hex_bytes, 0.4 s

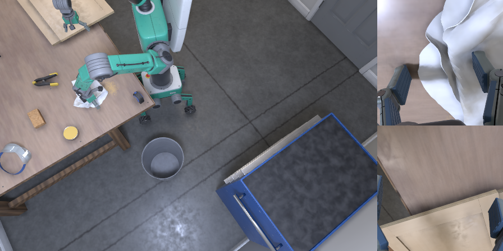R -619 1250 1034, 0 100 0, -100 0 -8, 114. L -528 1430 632, 0 100 0, -69 0 73, 75. Base. Camera 2225, 5 95 32, 100 -5 0

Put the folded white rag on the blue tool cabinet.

8008008008008008000518018198138058088017D9800800800
